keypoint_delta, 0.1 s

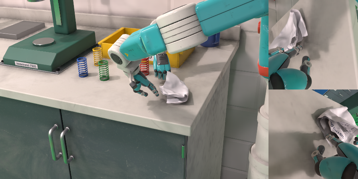R 77 476 994, -2 99 17, 13 17 -98, 0, tips 21 55 58, 18 97 61, 3 27 42, -7 24 39, -14 25 36. L -17 445 836, -36 92 14, -84 -26 -47, 33, tips 21 -55 59, 18 -95 64, 3 -101 67, -6 -25 39, -14 -25 36. Camera 1324, -2 45 89, 100 4 0

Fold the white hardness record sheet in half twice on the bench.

R502504500498498503498499503t500500499i500495506m500500500r501500501l501499500 L503490513500498490488498493t500500500i500500500m500500500r500500500l500500500
